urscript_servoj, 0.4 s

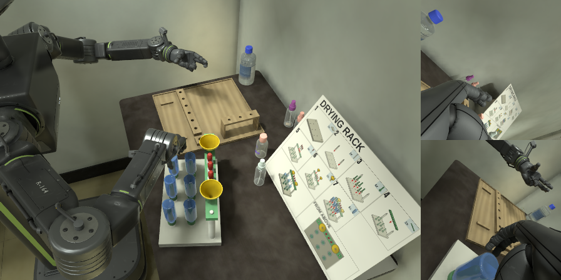R joints 96 65 -108 127 89 -41 -13, 416 -142 113, 6 0 -100, 31 95 2, 47, tips 12 9 104, 20 69 106, 5 68 106, -8 33 56, -18 32 49. L joints 22 48 -24 99 139 -34 27, 542 166 217, -4 -96 27, -97 10 21, 81, tips 12 11 103, 20 -88 105, 5 -89 105, -8 -34 56, -18 -33 50. Torso joints 638. Base. Camera 383 -762 875, 15 65 -75, 97 -24 -1
servoj([1.6780, 1.1332, -1.8800, 2.2177, 1.5565, -0.7129, -0.2296]) # right
rq_move(107) # right
set_thumb([0.012, 0.009, 0.104]) # right
set_index([0.020, 0.069, 0.106]) # right
set_middle([0.005, 0.068, 0.106]) # right
set_ring([-0.008, 0.033, 0.056]) # right
set_little([-0.018, 0.032, 0.049]) # right
servoj([0.3755, 0.8450, -0.4143, 1.7277, 2.4241, -0.5874, 0.4728]) # left
rq_move(0) # left
set_thumb([0.012, 0.011, 0.103]) # left
set_index([0.020, -0.088, 0.105]) # left
set_middle([0.005, -0.089, 0.105]) # left
set_ring([-0.008, -0.034, 0.056]) # left
set_little([-0.018, -0.033, 0.050]) # left
set_torso([0.638])
set_base([0.000, 0.000, 0.0000])

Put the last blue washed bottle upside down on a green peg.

servoj([1.6953, 1.1369, -1.8668, 2.2236, 1.5784, -0.7323, -0.2294]) # right
rq_move(11) # right
set_thumb([0.012, -0.008, 0.105]) # right
set_index([0.020, 0.085, 0.106]) # right
set_middle([0.005, 0.086, 0.106]) # right
set_little([-0.018, 0.032, 0.050]) # right
servoj([0.3700, 0.8394, -0.4121, 1.7221, 2.4247, -0.5918, 0.4639]) # left
set_thumb([0.012, 0.010, 0.104]) # left
set_index([0.020, -0.090, 0.104]) # left
set_little([-0.018, -0.032, 0.050]) # left
set_torso([0.641])
